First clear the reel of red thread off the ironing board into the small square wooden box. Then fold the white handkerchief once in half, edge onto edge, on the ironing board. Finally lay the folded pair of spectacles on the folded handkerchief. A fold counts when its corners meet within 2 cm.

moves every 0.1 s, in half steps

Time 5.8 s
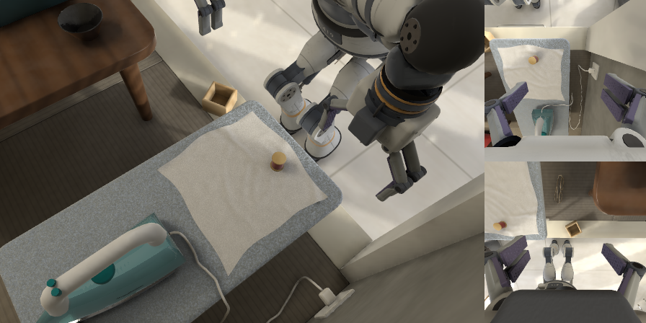C563 R478610387500600500439500579120e480578449 L545608309500600500560500420120e542579371

hold
R500502500 L500502500
hold
Re498492503 Le498492503
Re495486506 Le496486505
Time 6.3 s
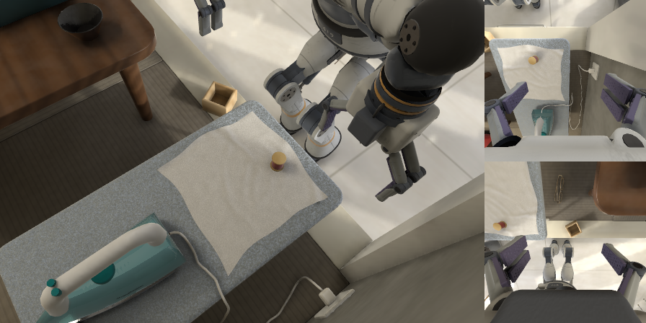C563 R478610387500600500439500579120e480577450 L545609309500600500561500420120e542578371

Re494482508 Le495482506
Re494482508 Le495482506
R498502499e494480508 L498502499e494480508
Re494476508 Le495478509
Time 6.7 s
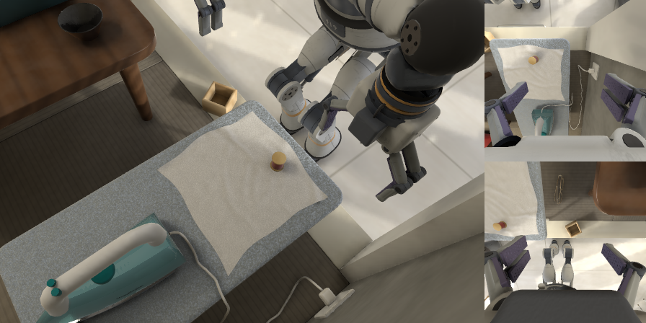C563 R478610387500600500439500579120e479573451 L545609309500600500560500420120e541574372

R500502500e494474508 Le495476509
Re494474508 Le495474509
Re494474508 Le500466510
Re494474508 Le507454513
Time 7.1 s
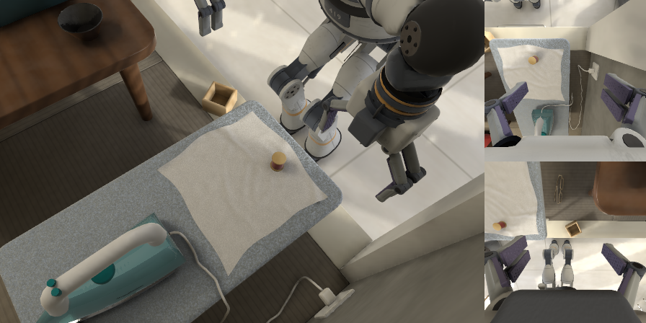C563 R479610387500600500439500579120e478568452 L545609309500600500560500420120e540569374

Re494474508 Le512448514
Re493474505 Le510452510
Re493474505 Le505458509
Re495474503 Le502460507
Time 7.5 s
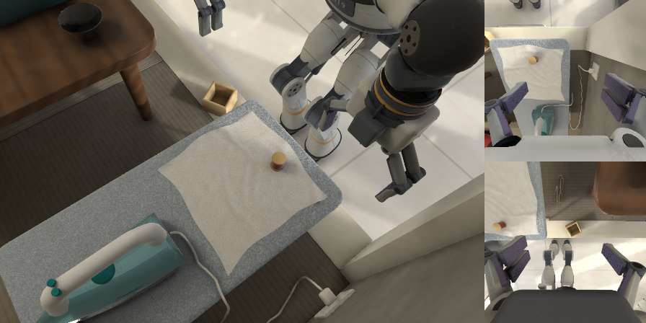C563 R478610387500600500439500580120e477563453 L545609309500600500560500420120e542559376

Re495474503 Le501464506
R500498500e496476505 L500498500e500470503
Re498480503 Le500476503
Re498486503 Le500482503
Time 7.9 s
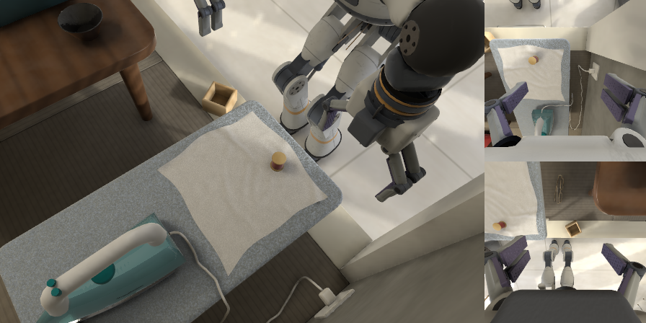C563 R478610387500600500439500579120e476558454 L545609309500600500560500420120e543552377

R500498500e499488502 L500498500e499486502
hold
hold
hold
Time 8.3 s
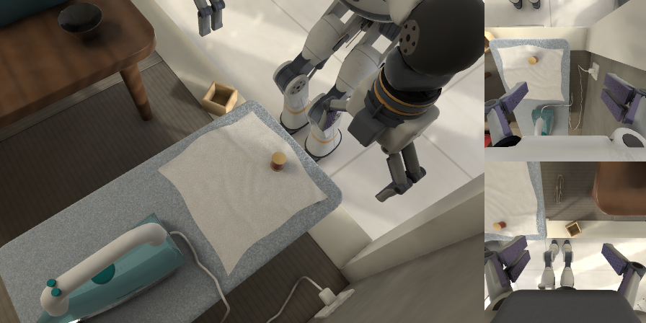C563 R478610387500600500439500579120e476556454 L545609309500600500560500420120e542551377

hold
hold
hold
R512506489497494500497 L500498500
R523516475496486502500
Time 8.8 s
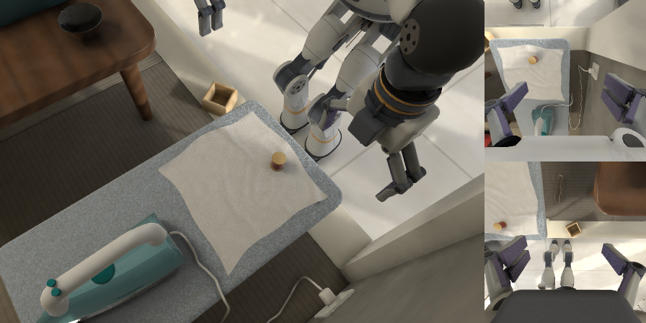C563 R479610386500600499438501579120e476557454 L545609309500600500560500420120e542551377

R539528457492474504500
R549538444489468504500
R557544438488464506500
R558544434486462504480e514524453
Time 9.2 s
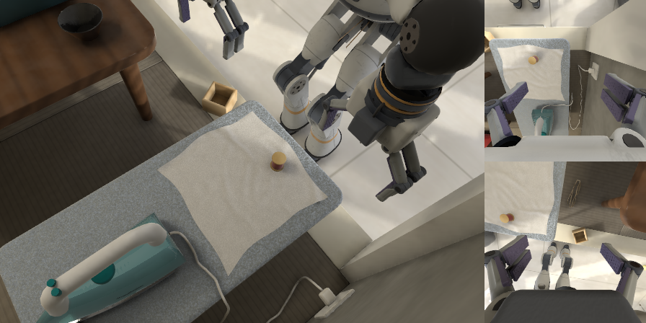C563 R488618376498600494423502564117e479559446 L545608309500600500560500420120e542551377

R559544432485462506500e514530453
R559544432483462505484
R561546433486462504500
R561544433486462504493
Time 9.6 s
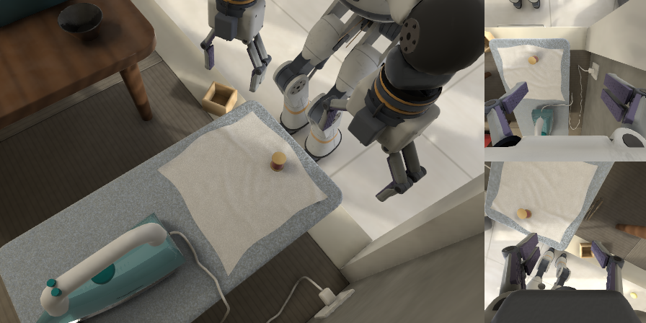C563 R500627362497599484409504541091e483565436 L545608309500600500561500420120e542550377

R561544433485462506500
R558544434483462505494e528538456
R558546434485462503500e529544457
R558544434486462504494e536546455
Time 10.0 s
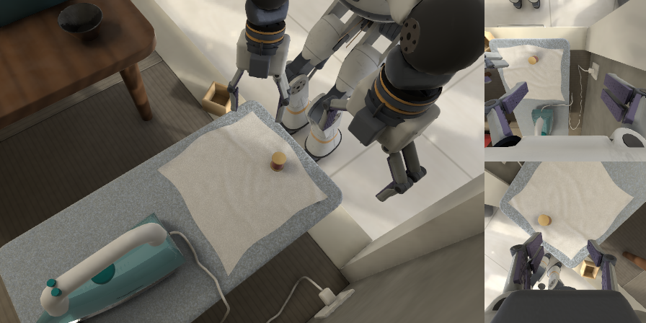C563 R513636349500597475401504515078e490572426 L545609309500600500561500420120e542551377

R558542436485464506500
R554540441486466504500
R542532454489474504500
R526520467492482504500
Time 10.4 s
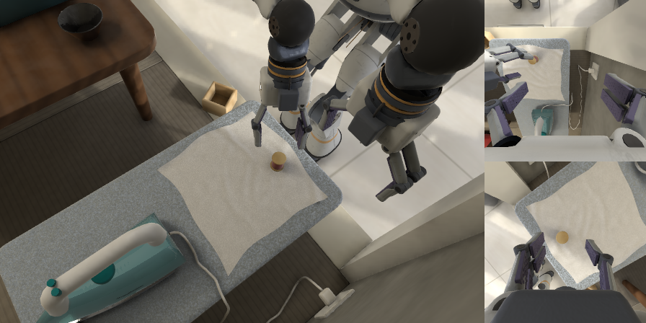C563 R523644337504595468400501492072e498580418 L545609309500600500560500420120e542550377

R514510483493490502500
R505504494496496499497
hold
R500500500500500500500
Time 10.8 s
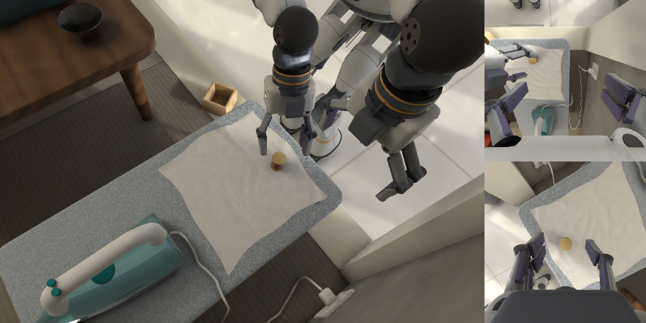C563 R525646335505594466401500487072e499581417 L545608309500600500560500420120e542550377

hold
hold
hold
R499518504500500500493
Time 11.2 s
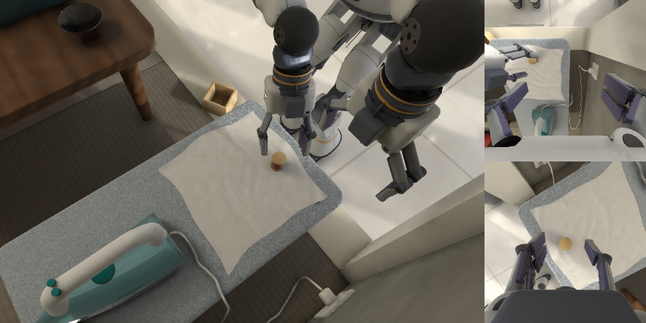C563 R525646335504594466401500487066e500581417 L545608309500600500560500420120e542550377

R497538508500500500486
R497552508
R499552504500500500497e497532498
R500546503
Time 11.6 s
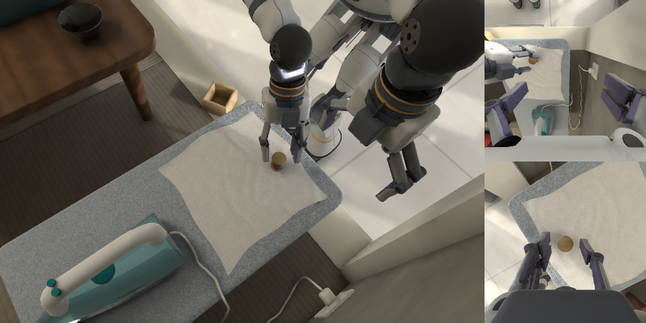C563 R525656336505594466401500487052e499586417 L545609309500600500561500420120e542550377

R500536500
R500520500
hold
hold
R499500502500500500485
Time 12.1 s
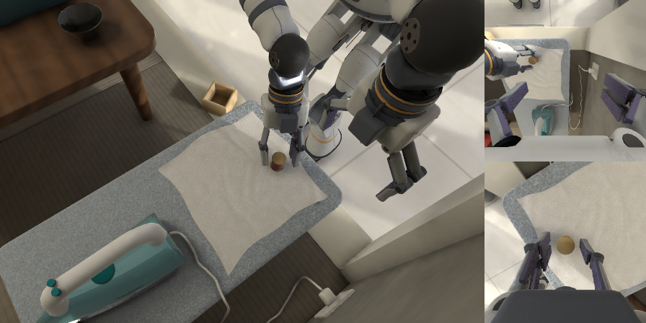C563 R525660336505594466401500487052e499588417 L545608309500600500560500420120e542551377

hold
R500500500
hold
hold
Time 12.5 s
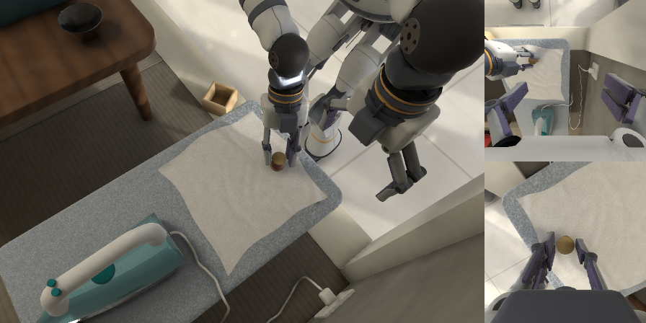C563 R525660336505594466401500487037e499588417 L545608309500600500560500420120e542551377

hold
R500500500500500500485
hold
hold
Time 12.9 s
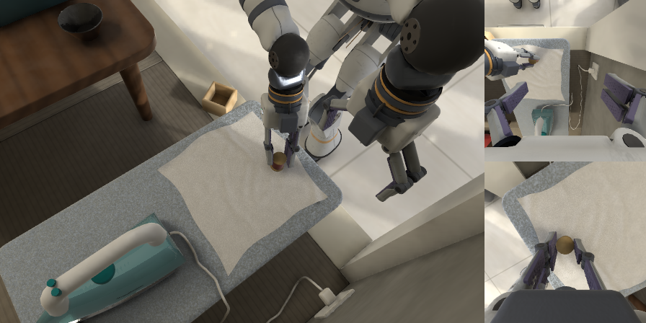C563 R525660336505594466401500487029e499588417 L545608309500600500561500420120e542551377

hold
hold
R500500500500500500490
hold
hold
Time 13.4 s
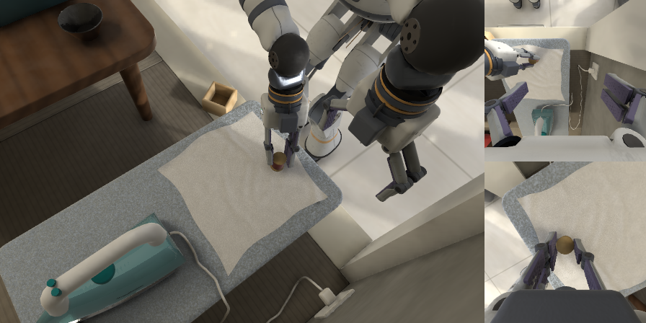C563 R525660336505594466401500487029e499588417 L545608309500600500560500420120e542551377

R500480500
R498458503
R487444526500506500500
R476448550500510500500e452450538
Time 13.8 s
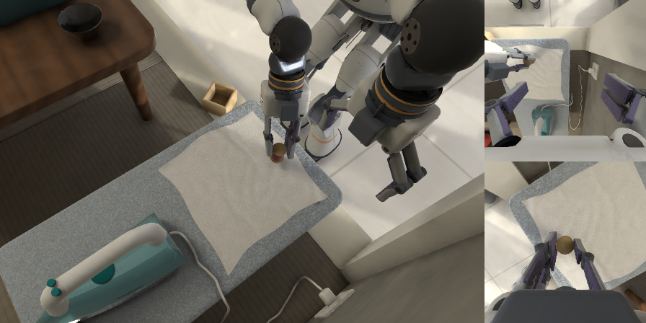C563 R523651340503594465401500490029e496583418 L545608309500600500560500420120e542551377

R460466576500514500500e434454557
R453488595501518498500e428464568
R448502604504520498500
R448504604504520498500
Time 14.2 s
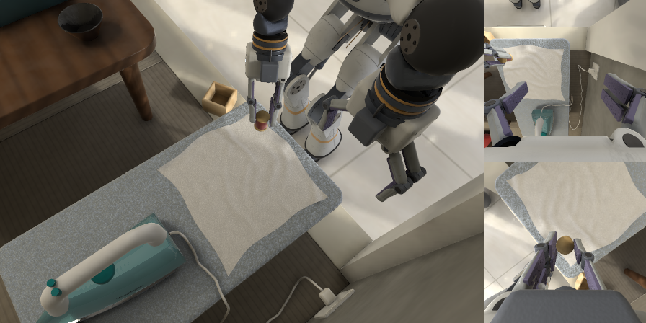C563 R514649358499593464400500502029e483574432 L545608309500600500560500420120e542551377

R447504606503520500500e448470579
R447502606503520500500e453476582
R447502606504522501500e456484585
R448506607504522501500
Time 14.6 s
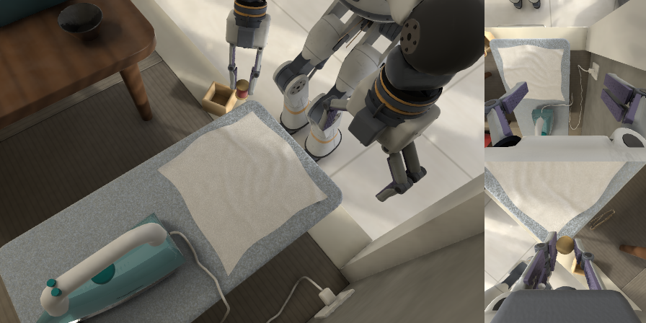C563 R505649377495593465401500515029e472569449 L545608309500600500560500420120e542550377

R448514604503520500500
R450528601503520500500
R459552590503518500500e474532569
R468576576503516500500e475550554
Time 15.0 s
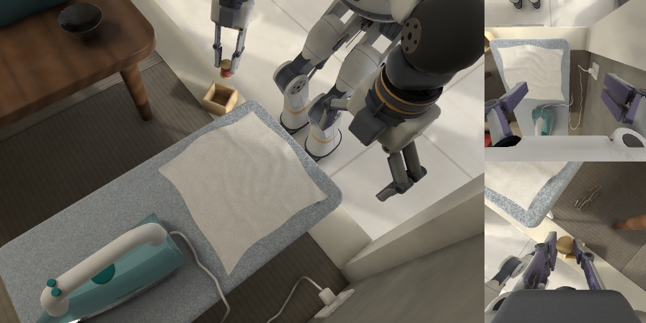C563 R494656399490594466404500529029e466570466 L545608309500600500561500420120e542550377

R474594561503514500500e480566532
R481602549502510501500e484574520 Le502496501
R486602540500508500500
R489596537500508500500
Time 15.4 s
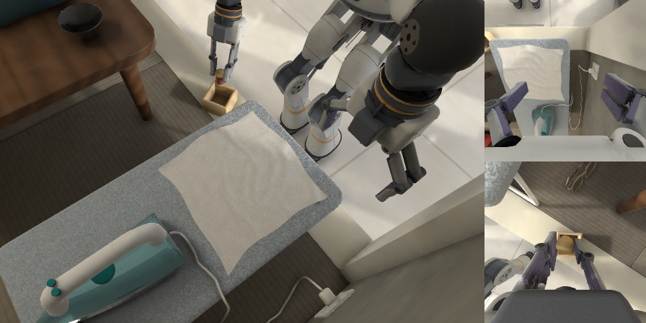C563 R490677408488594468407500536029e462585472 L545609309500600500561500420120e543550377

R492572529500506500500
R494550521500504500500
R497526510500502500500
R499510504
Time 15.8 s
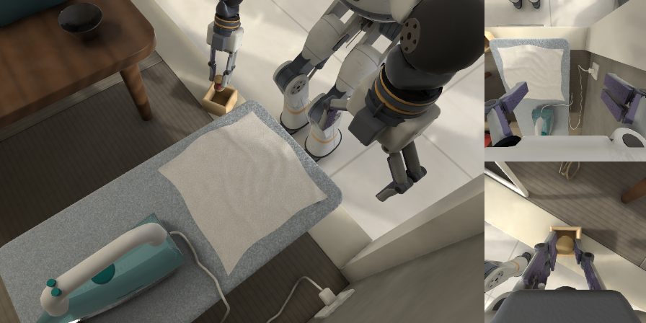C563 R489686412487594468408500538029e462593474 L545608309500600500560500420120e543550377

hold
hold
hold
R500518500
R499536502
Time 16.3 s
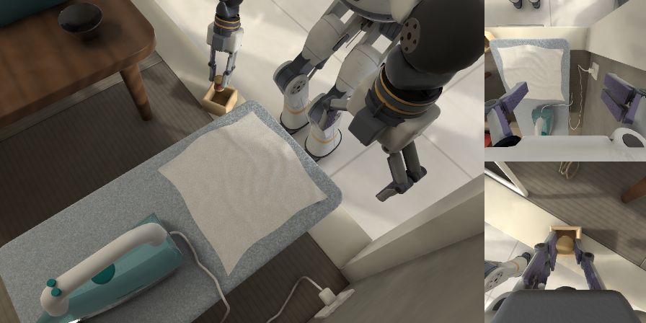C563 R489687412487594468408500538029e462594474 L545608309500600500561500420120e543550377

R500546503
R500546503
R500544503
R500538500
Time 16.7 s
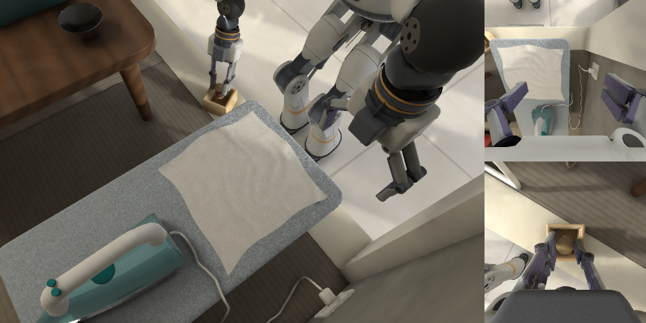C563 R489697413487594469408500538029e463601472 L545608309500600500561500420120e543550377

R500536500
R500534500
R502532501
R502528501500500500510
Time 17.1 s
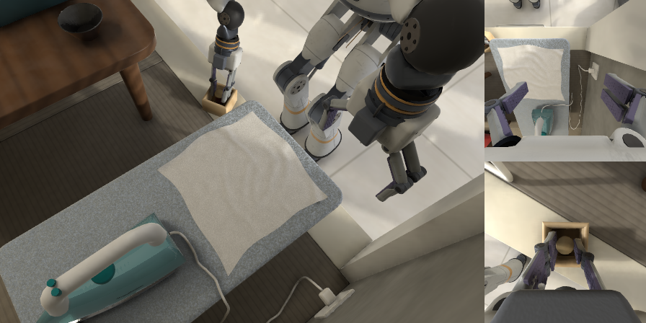C563 R489704412487594469408500538029e464607471 L545608309500600500560500420120e543550377

R500518500500500500505
hold
R500500500
hold
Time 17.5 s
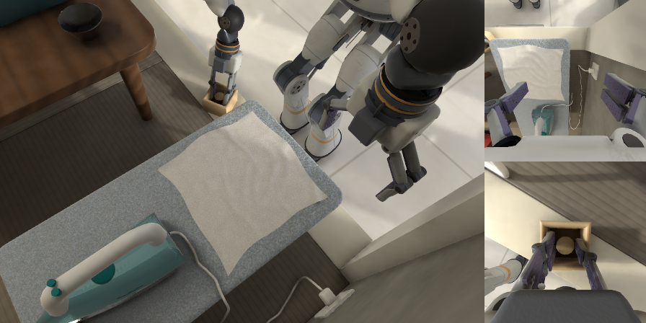C563 R489706412487594468408500538036e464608471 L545608309500600500560500420120e543550377

hold
hold
hold
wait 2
R500488500 L502504501500506500500
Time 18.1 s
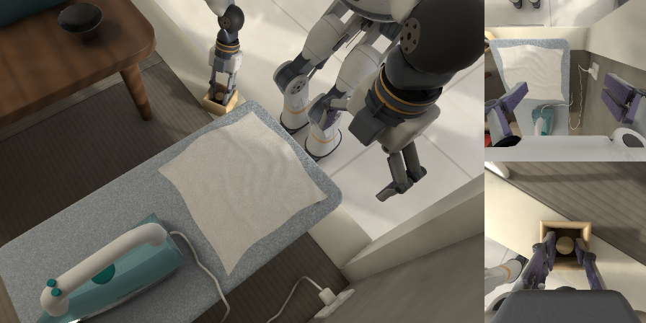C563 R489706413487594469408500538034e464608471 L545608309500600500560500420120e543550377

R500474500500502500500 L502510501500514500493
R498462499500504500500 L502518504500524500500
R500458497501506498500 L502524504500532500487
R502454497501508498500 L503526505499538502500
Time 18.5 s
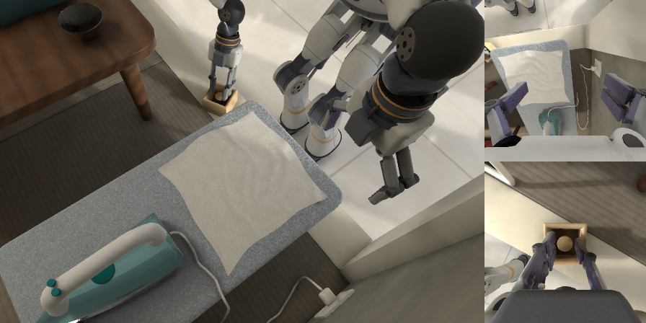C563 R489700413486594469408500540034e463604472 L545611310500600500550500414120e543550377

R504452495501510496500 L503526505499538502484
R503452492502516494500 L503526505499538502500
R506454489502522494500 L502526504500538500495
R507454488504524495500 L503526502500538500500e498504499
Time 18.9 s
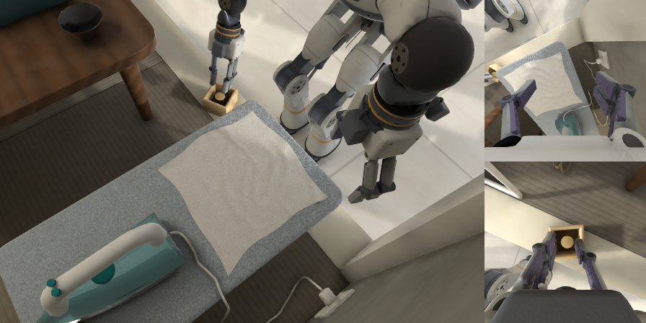C563 R490689411486595471414503550034e462598472 L546617311499600500522500402097e543549377

R507456488505524494500 L503526502500538500495
R506456489503524492500 L503526505499538502500
R506456489503526492500 L503526505499538502495
R506456489502526494500 L503526505499538502500
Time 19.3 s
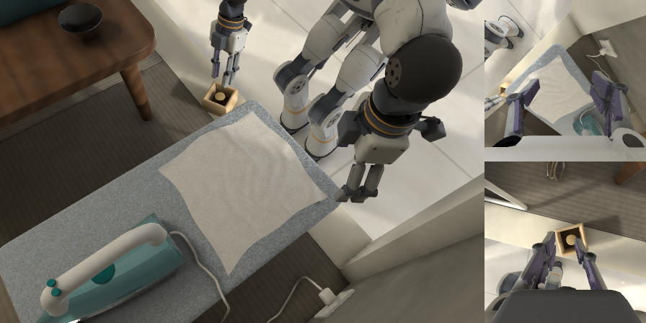C563 R491680409486596476424505565034e462593470 L546623312498600500494500400086e544549377

R506458489502524494500 L503528502500536500495
R506458489503524492500 L503526505500536500500e499502494
R506458487505524494500 L503526505500538500495e499502494
R507458485505524494500 L502526504499538502500e502500494
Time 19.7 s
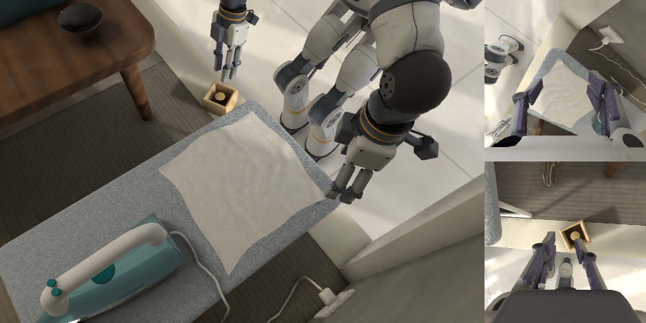C563 R493671407487597481437507577034e463588467 L547628313498600501467500405076e544548376

R507460485502524494500 L503528502499538502494e503500492
R510462485502524494500 L503526505499538502500
R511464480503526492500 L503526505500538500495
R511468476503526492500 L505526504500538500500
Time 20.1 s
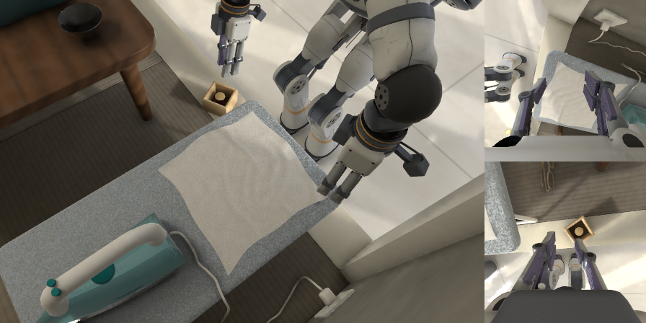C563 R494663403488598485452508587034e464584464 L548634313497600501443499418065e545548374

R514472473502524494500 L502528504500538500495
R514474473502524494500 L502526504499536502500
R516476470503524492500 L503526505499538502495
R519482464503524492500e514502460 L505526504499538502500
